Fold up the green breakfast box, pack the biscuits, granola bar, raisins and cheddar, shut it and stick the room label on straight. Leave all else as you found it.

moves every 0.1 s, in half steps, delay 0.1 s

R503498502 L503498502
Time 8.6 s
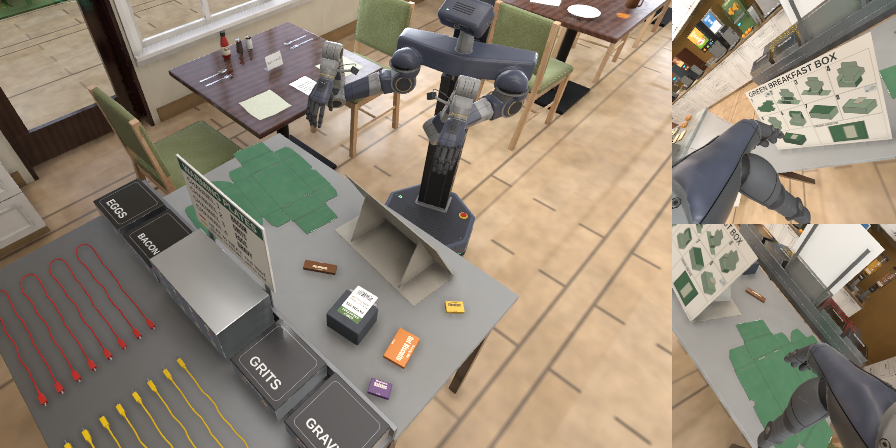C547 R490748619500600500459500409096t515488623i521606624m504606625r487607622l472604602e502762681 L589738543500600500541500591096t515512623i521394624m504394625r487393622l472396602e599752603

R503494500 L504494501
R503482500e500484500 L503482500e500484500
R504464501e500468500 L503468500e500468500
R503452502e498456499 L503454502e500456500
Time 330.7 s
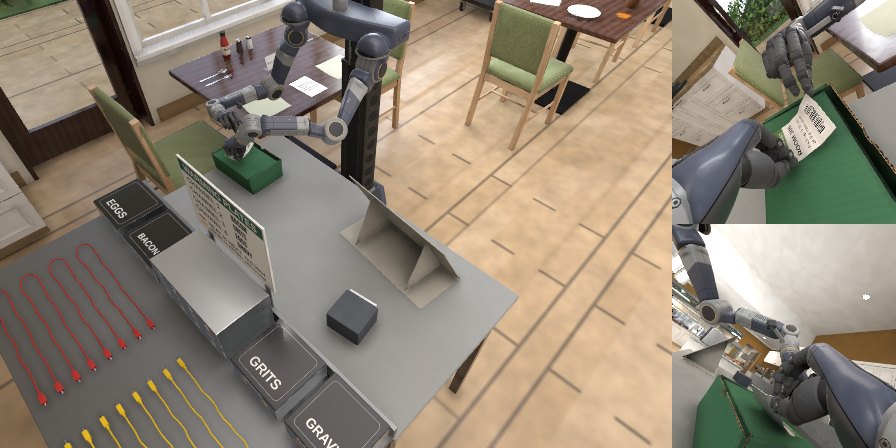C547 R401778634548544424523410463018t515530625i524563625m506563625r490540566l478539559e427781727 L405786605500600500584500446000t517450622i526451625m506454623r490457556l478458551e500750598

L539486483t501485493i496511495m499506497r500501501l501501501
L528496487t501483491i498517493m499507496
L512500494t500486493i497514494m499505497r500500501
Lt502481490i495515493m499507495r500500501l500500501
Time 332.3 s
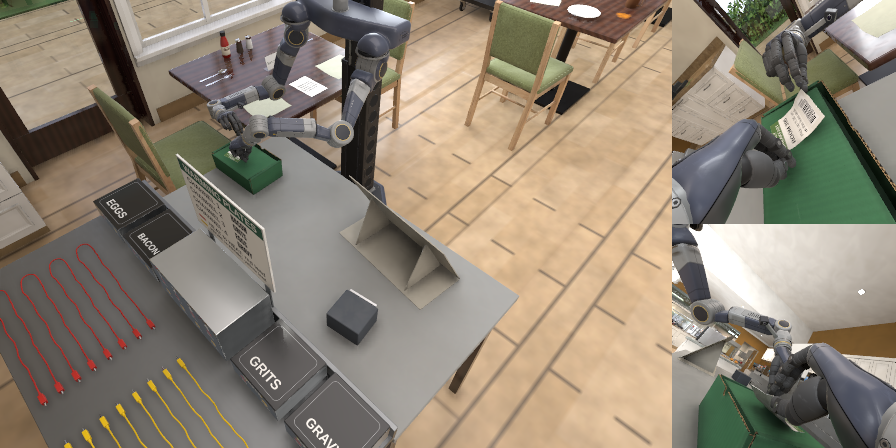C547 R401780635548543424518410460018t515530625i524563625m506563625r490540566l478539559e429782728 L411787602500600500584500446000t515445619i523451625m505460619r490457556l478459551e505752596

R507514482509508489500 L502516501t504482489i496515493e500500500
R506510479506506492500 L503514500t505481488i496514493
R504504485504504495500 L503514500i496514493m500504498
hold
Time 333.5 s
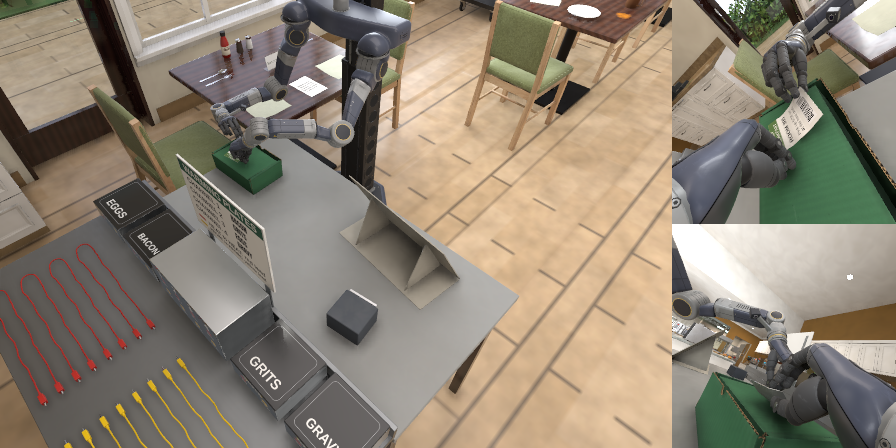C547 R402782630547544424508412454018t515530625i524563625m506563625r490540566l478539559e431783727 L410788602499600500584501446000t514445619i523453624m505460619r490457556l478458551e505753597

hold
R502500501t500506500i500495500m500495500
R503500502
Rt500506500i500495500m500495500
R501500498501500498500t500505500i500495500m500495500
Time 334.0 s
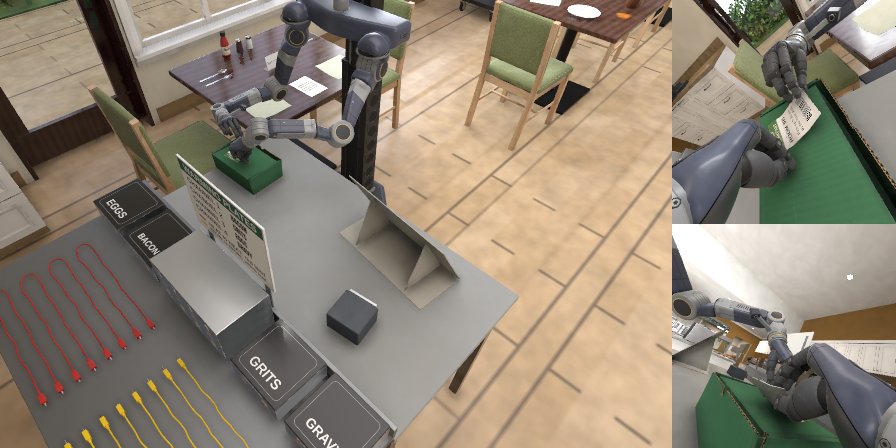C547 R402782630547544424508412454008t515536625i524559625m506559625r490540566l478539559e432783727 L410788602499600500584501446000t514445619i523453624m505460619r490457556l478458551e505753597

R498492496503502492500t500505500i500495500m500495500
R495484491506506489500t500505500i500494500m500495500
R493480489510510485500t500503500i500497500m500499500
R494480488511510483500t500509497i499495498m500496498r500500499l501500499
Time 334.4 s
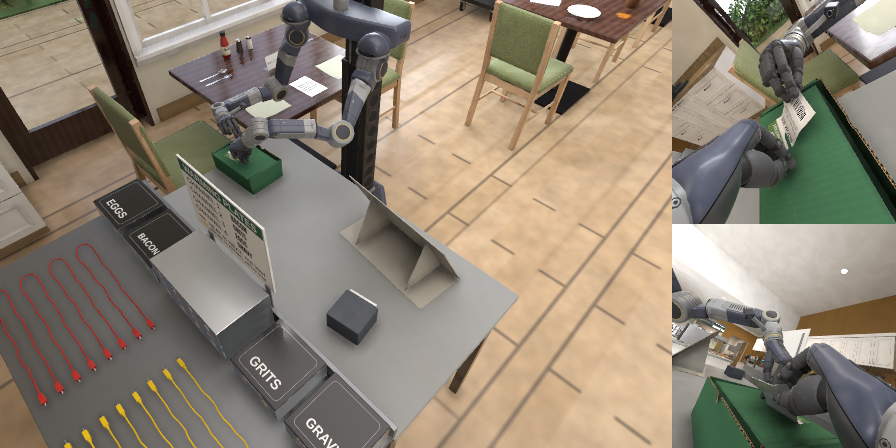C547 R401780629548544424502413451000t515540625i524554626m506554626r490540566l478539559e432783727 L410788602499600500584501446000t514445619i523453624m505460619r490457556l478458551e505753597

R496480489510508485500t501517493i498492496m500492495r500500497l501500497
R496480492508508486500t502521491i497490496m499490495
R498488496r500500497l501500497
Rr500500497
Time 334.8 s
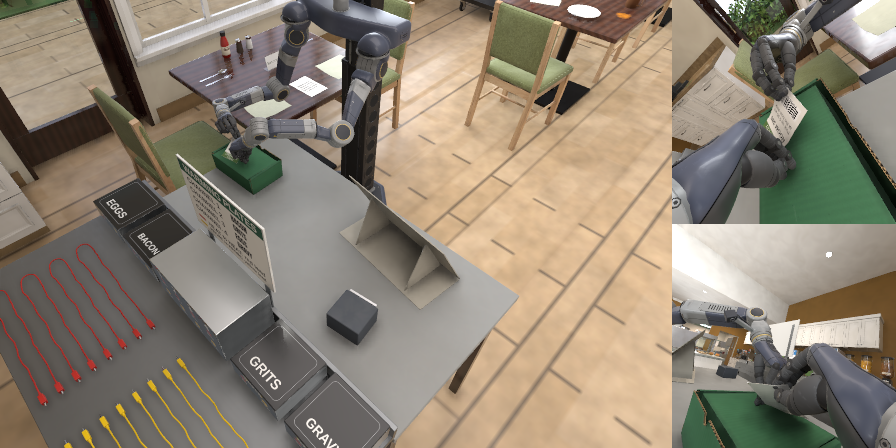C547 R400776627548544424489417445000t515542624i523552625m506553625r490540563l479539556e434784727 L410788602499600500584501446000t514445619i523453624m505460619r490457556l478458551e505753597

Rl500500498
Rr500500497l500500498
Rt503519492l500500498
Rr500501497l500501498
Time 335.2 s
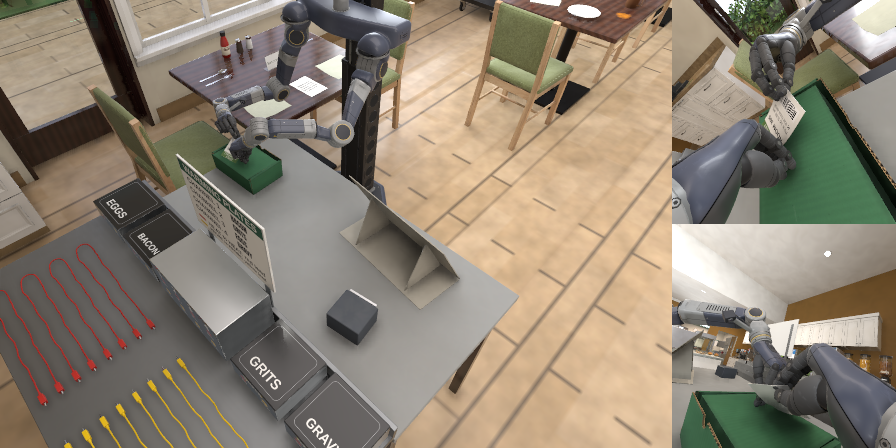C547 R400776627548544424489417445000t515542624i523552625m505553625r491540560l479539554e434784727 L410788602499600500584501446000t514445619i523453624m505460619r490457556l478458551e505753597

hold
R502502501
Rr499501499l500501499
hold
hold
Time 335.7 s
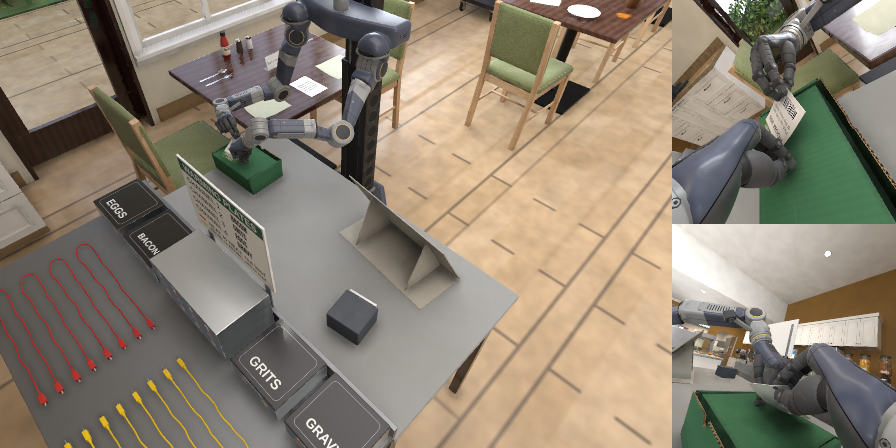C547 R400776627548544424489417445000t515542624i523552625m505553625r490541557l479541552e434784727 L410788602499600500584501446000t514445619i523453624m505460619r490457556l478458551e505753597

Rt502516493i498492496m500492496r500501499l500501499 L504498498t504486492i497510495m500502500
Rt502515495i499492497m500493497 L504482498t503490495i498508496m500500501
R510500497495500509500t502513495i499493497m500494497r500501499 L502468497502500504500t503494497i499508497m500498502
R521502496489500520500i499494497 L501458498505500509500t503496498i499507497m500497502
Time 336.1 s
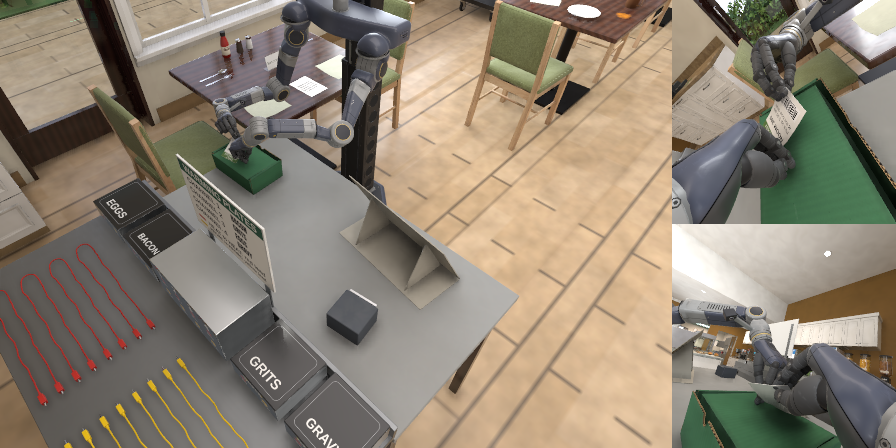C547 R400777627548544424489417445000t515542624i523552625m506553625r490542556l478542551e434784727 L410787602500600500584500446000t514445619i522452624m505461619r490457556l478458551e505752596

R529502492485502529500t502512495r500501500 L503452500507500511500t502498499i498505498m501497502
R530504491484502533500i499495498 L502450497508500512500t501500500m501496503
R527508491485500532500t501511496m500495497 L501454496508500512500i498505498
R523510493487500526500m500495498 L500460497507500511500t500501500i498504498m501495503
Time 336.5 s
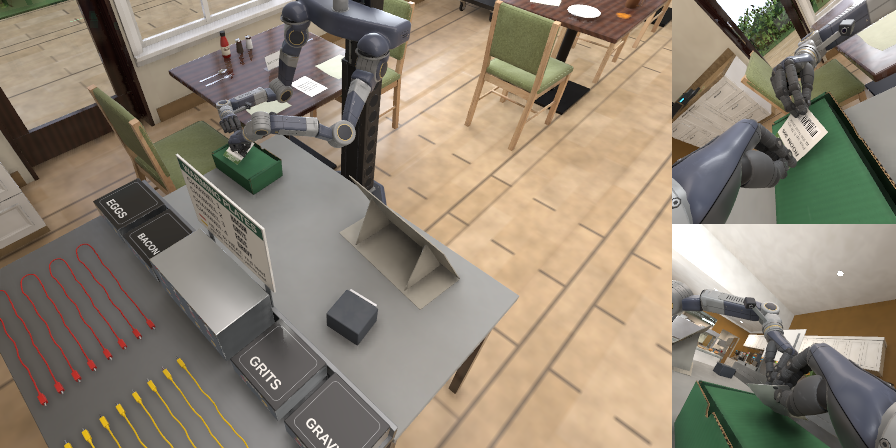C547 R404777625538545419505412454000t515542624i524552625m506553625r490543556l478542551e437785727 L410777601492600505583509446000t516446620i524451625m505460620r490457556l478458551e506751595

R516516500492500514500 L500466497505502509500t500502501
R509522505 L501474498505502507500
R503516505 L502486501t500501501
hold
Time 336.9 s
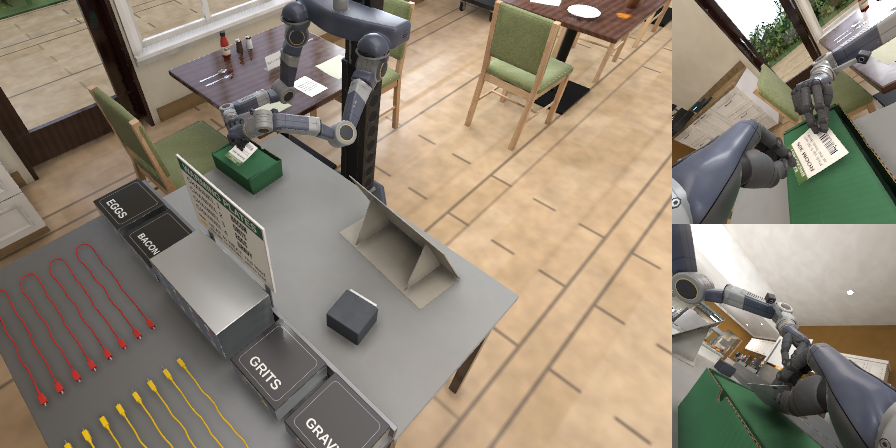C547 R407782624533544416516410459000t515541624i524552625m506553625r490543556l478542551e440786726 L410769600485598510582518446000t516446620i524451625m505459619r490457556l478458551e507751594

hold
hold
hold
hold
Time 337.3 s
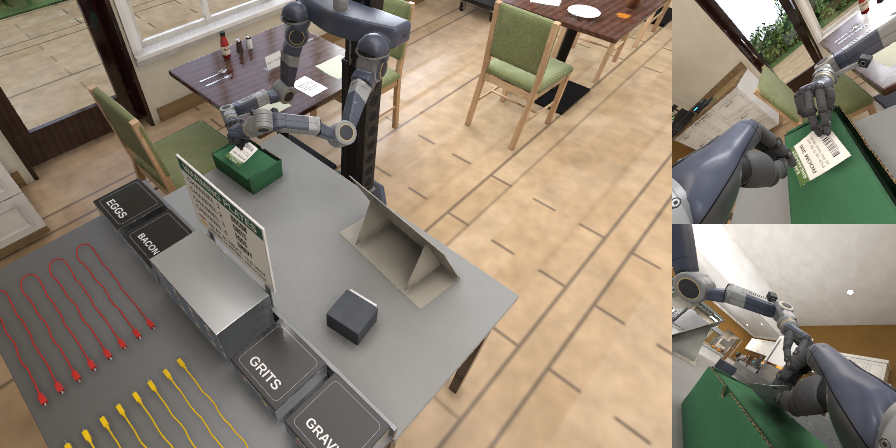C547 R407782625533544416516410459000t515541624i524552625m506553625r490543556l478542551e440786726 L409769601485598510582518446000t516445620i524451625m505459620r490457556l478458551e507750594

R503498502
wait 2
Lt500502501
hold
R503498500500502503500 L500502503498500499500i498504499
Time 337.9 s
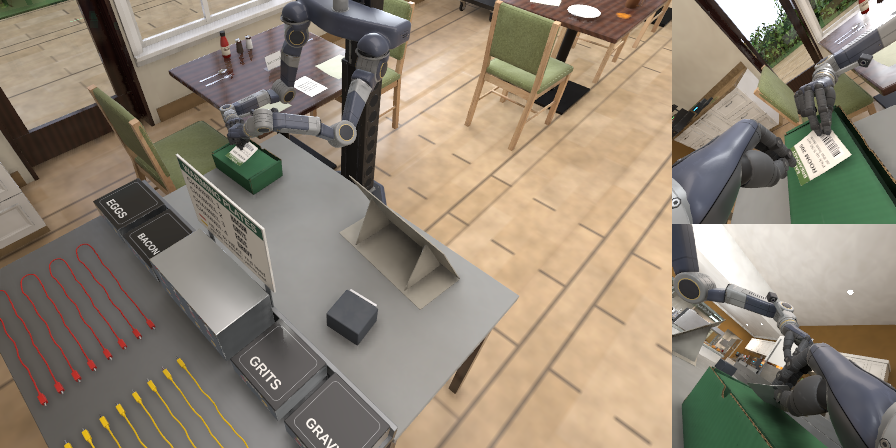C547 R407782625533544416516410459000t515541624i524552625m506553625r490543556l478542551e440786727 L409769601485598510582518446000t516445620i524451625m505459620r490457556l478458551e507751594

R507492498500512503500 L487518507488500486500t500508502i499500500m501491504r500501502l501501501e474472497
R512488497500520500500 L472534513481500472500t500518504i500491501m501482506r500504504l501502505
R509494502498514499500 L469542516485500478500t500524505i500486501m502477506r500502508
R503502505500506500500 L475546516t500525506i500486501m501478507r500501507
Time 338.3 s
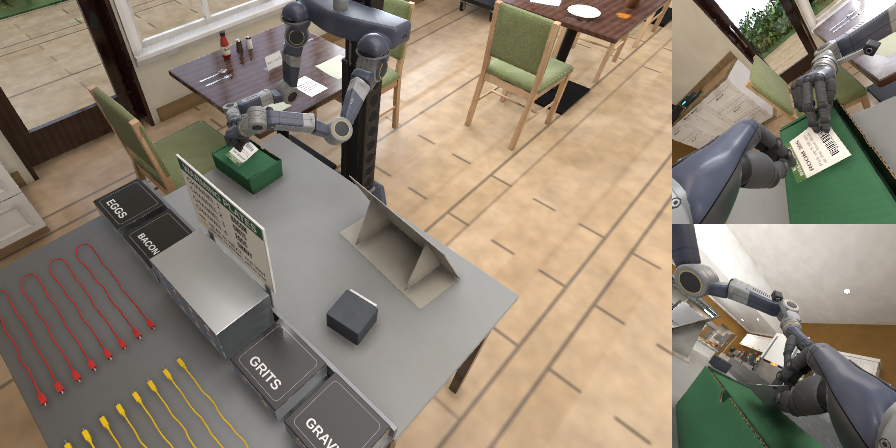C547 R408780624526544414513410458000t515541624i524552625m506553625r490543556l478542551e446787727 L407774602496600503583505445000t515446619i524450625m505459618r490459558l479459553e501745594

R500506503 L481542511m501479508l500500502
R503508500t502511496 L487536507i499494500m501484506r500500502l500500502
L493530502i500498500
L498528503l500500502
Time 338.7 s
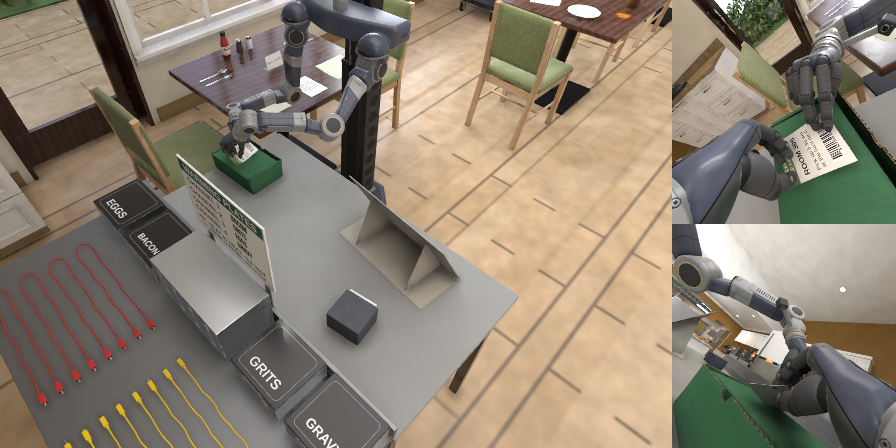C547 R408782624524544414512410457000t515541624i524552625m506553625r490543556l478542551e448788727 L402784604500600500583500445018t515470625i524436625m506436625r490460565l478460557e496747599

L500524503
L502518501l500501501
L503514500
L504516501
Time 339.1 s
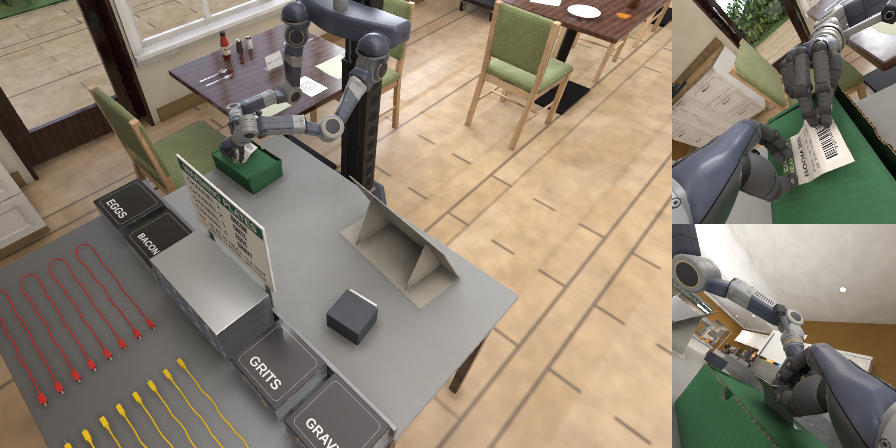C547 R409782624524544414512410457000t515541624i524552625m506552625r490543556l478542551e448788727 L401787604500600500583500445020t516471625i524436626m507435625r490460566l478460559e496748599

Lt499500500
Lt499500499
hold
hold
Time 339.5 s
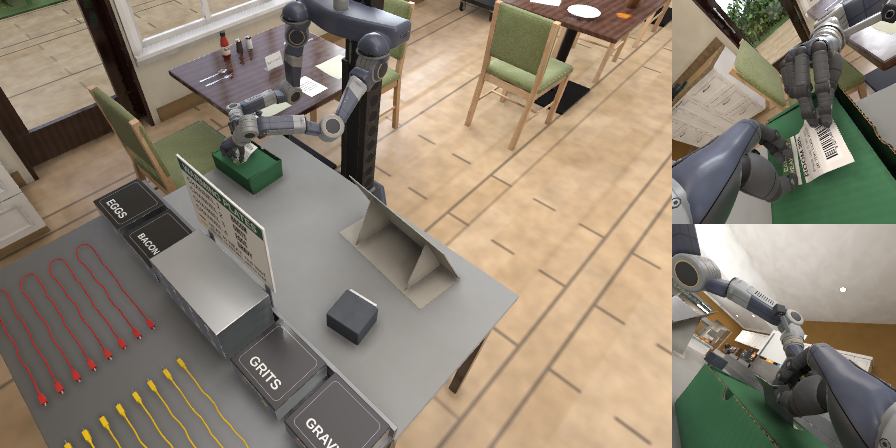C547 R409782624524544414512410458000t515541624i524552625m506552625r490543556l478542551e448788727 L401787604499600500583500445020t516471625i524436625m507436625r490460566l478461559e496748599

Rt502508498i499497499m500496498 L506516499t499499500
Rt501503499i500499499m500499499 Li500499500
Rt500499500i500501500m500501500 Lm500499501
Rt500498500i500502500m500502500 Lt498499500i500499500
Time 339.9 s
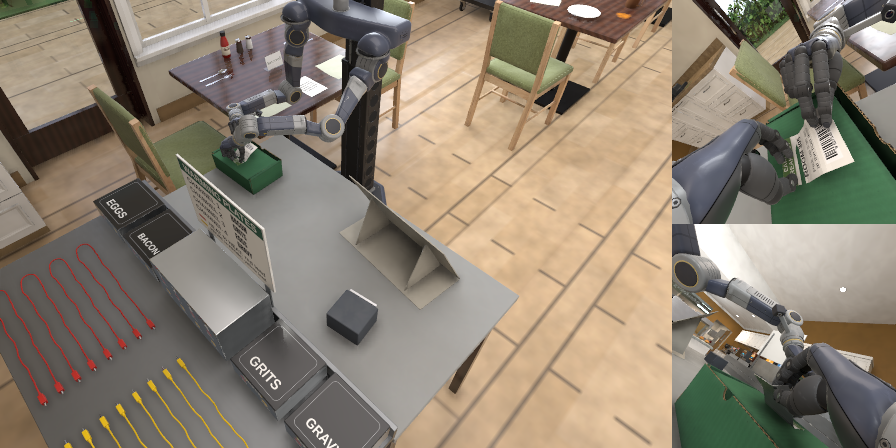C547 R409782624524544414512410458000t515541624i524553625m507553625r490543556l478542551e448788727 L401788604499600500583501445021t515472624i524436625m507436625r490460566l478461559e496748599

Rt500497500i500503500m500504500 Lm499499501
Rt500496500i500505500m500505500
Rt500487499i500512500m500512500r500498503l501498502 L503516500i500499500
Rt500483499i500513500m500512500r500497504l500499503 Lt499499501
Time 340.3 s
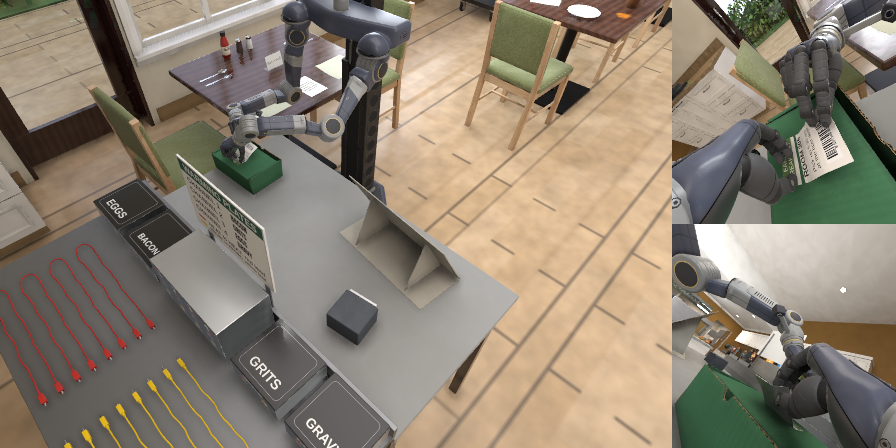C547 R409782625524544414512410458004t515537624i524556625m507557625r490543556l478542551e448788727 L401788604499600500583501445021t515471624i524436625m506436625r490460566l478461559e496748599

Rt499484499r500500505l501498505 Lm500498501
Rt499488499r500499503l500499503 Lt500497500i500501500m501501500
Rr500500502l501498503 Lt500493498i499504499m501503499r500500498l501500498
Rt499497500r500500502l500499503 Lt499495498r500500497
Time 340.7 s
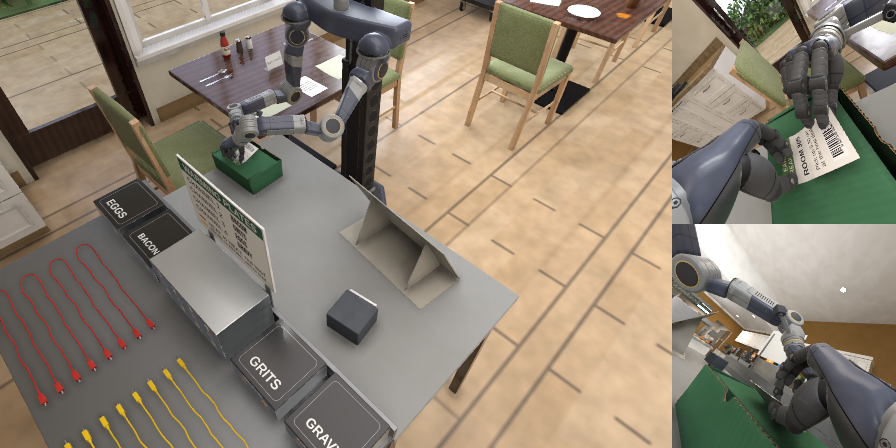C547 R409782624524544414512410458034t516519623i524569625m507568625r490541562l478540556e448788727 L401787604499600500583500445019t516470624i524435625m506436625r490460566l478461559e496748600

Rt499500500r500500502 Lt499497499i500501500m500501500l501500497
Rt499502501r500500502 Lt499499500m500499500r500500497
Rt499504501r500500502l500500502 Lr500499498l500499499
Rt499505501r500500502 Lt499500501
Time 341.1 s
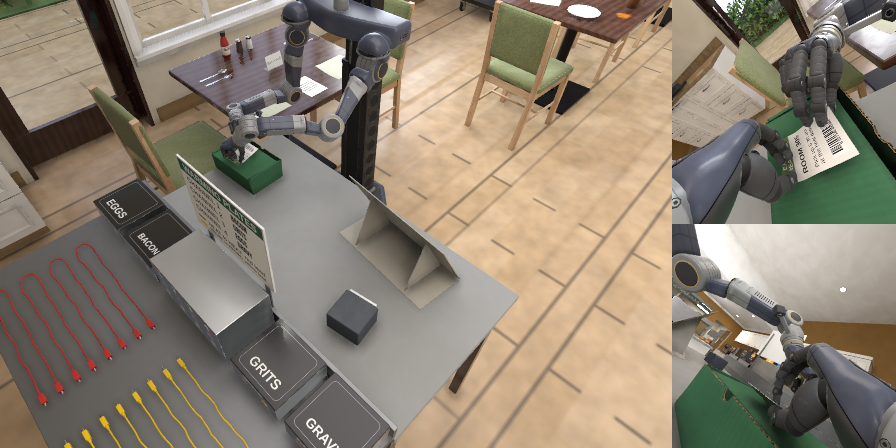C547 R409782624524544414512410458035t515518624i524569625m507568625r490541564l478539559e448788727 L401788604500600500583500445015t516468623i523438624m506438624r490460562l479461556e496748600

Rt500505500 Li500498501m500499501r500499500
Rt500504500 Lt499501501r500500501l500500501
R501502498t501503500 Lt499501500r500500502
Ll500501501
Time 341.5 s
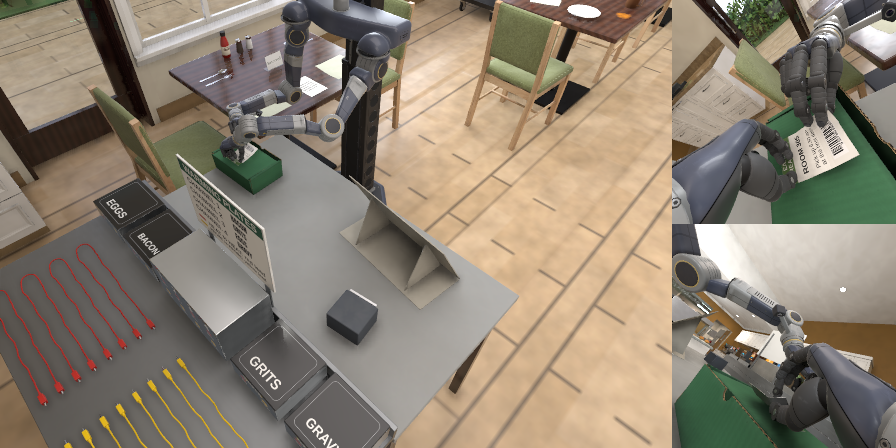C547 R409782625524544414512410458030t514523624i524569625m507568625r490541566l478539560e448788727 L401788604500600500583500445016t516468624i523438625m506437625r490459562l479460556e496748600

R500500500 Lt499501500m500499500l500501501
Li501498500r500500501
Ll500500501
L504516501
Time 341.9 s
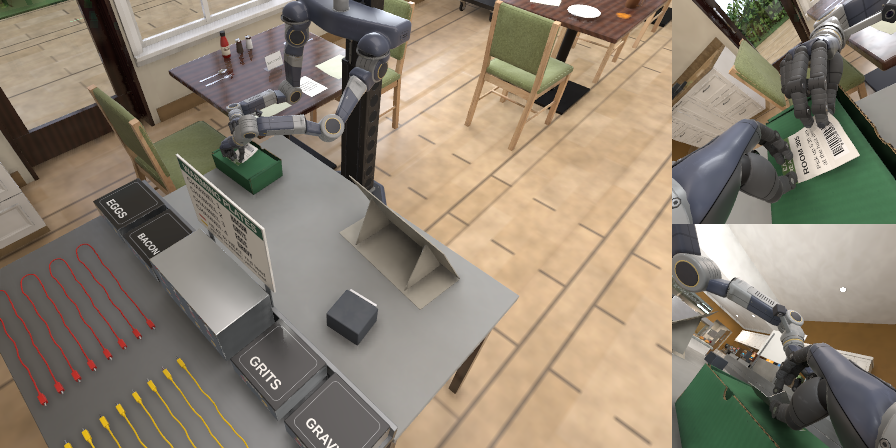C547 R409782624524544414512410458028t515525624i524569625m507568625r490541566l478539560e448788727 L401788604499600500583500445016t516469624i523438625m506437624r491459563l478461557e496748600

R500498503 L504520501m500499501
R502498504 Lr500500501
R502500504
R502500504 Lr499500500
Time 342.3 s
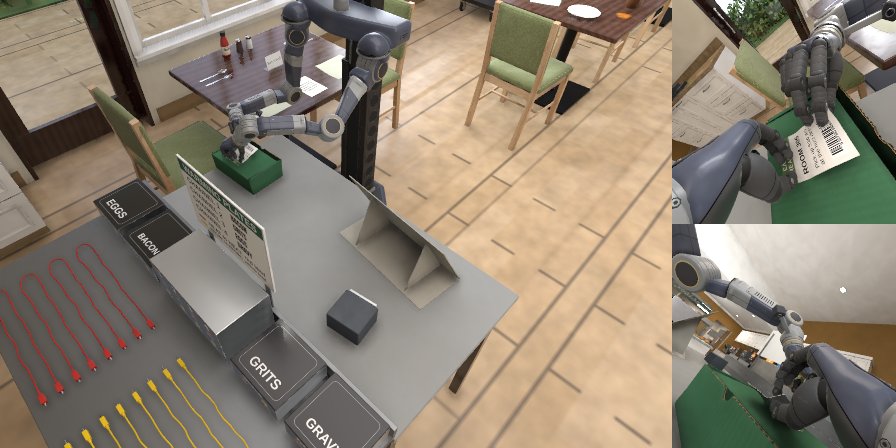C547 R409782625524544414512410458029t514525624i524569625m507568625r490541566l478539560e448788727 L401788604499600500583500445017t516469624i524437625m506437624r491459564l478461558e496748600

R502498504t502501500
R503498505
R502498507t503501500
Rt504501500
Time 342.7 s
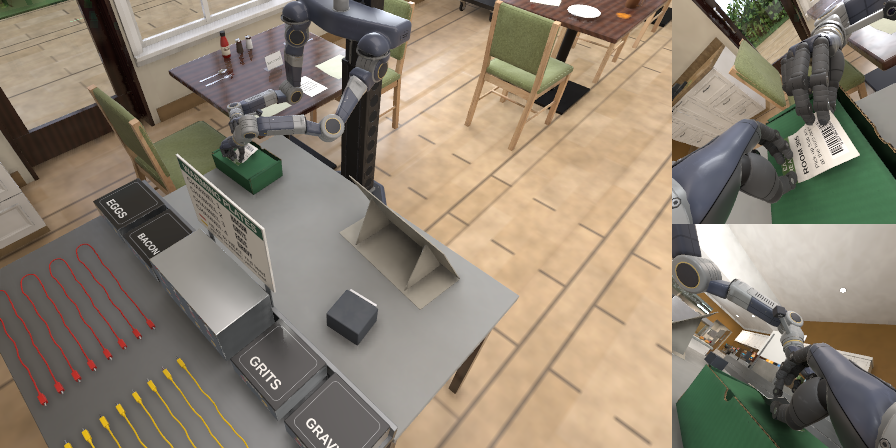C547 R409782625524544414512410458029t513524624i524569625m507568625r490541566l478539560e449788728 L401788604499600500583500445017t516469624i524437625m506437624r490459564l478461558e496748600

R502498504
Rt505502500
hold
hold
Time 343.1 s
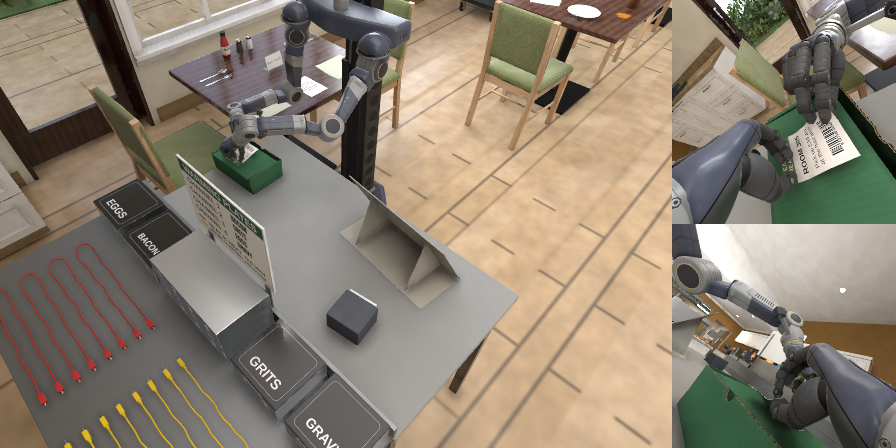C547 R409782626524544413512410458029t514524625i524569625m507568625r490541566l478539560e449788728 L401788604499600500583500445017t516469624i524437625m506437624r490459564l478461558e496748600

R502498504
R503498505
R503498505
R502496507
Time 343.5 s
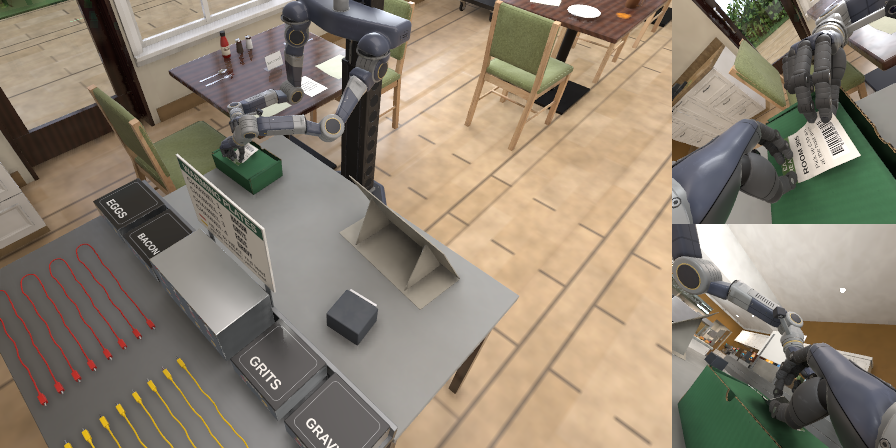C547 R409782626524544413512410458029t515524625i524569625m507568625r490541566l478539560e450788728 L401788604499600500583500445017t516469624i524437625m506437624r490459564l478461558e496748600

R502496507
R502498507t504502499
R502498507t505502499
hold
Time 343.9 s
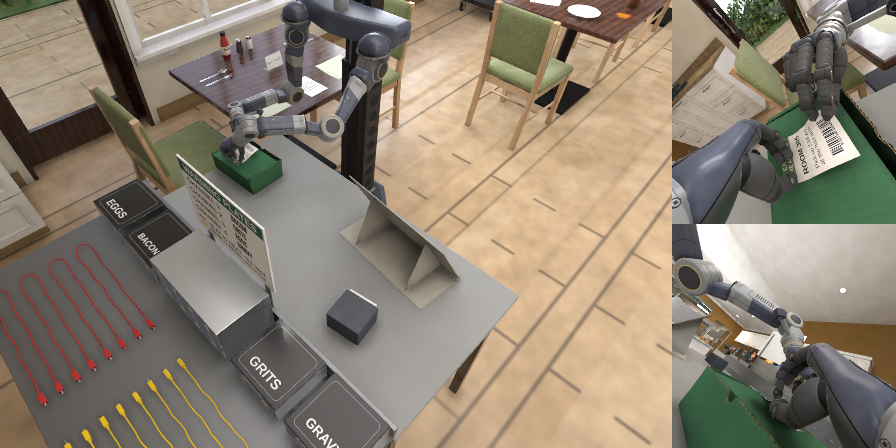C547 R410782627524544413512410458029t514524625i524569625m507568625r490541566l478539560e450788728 L401788604499600500583500445017t516469624i524437625m506437624r490459564l478461558e496748600

hold
hold
hold
R504498508
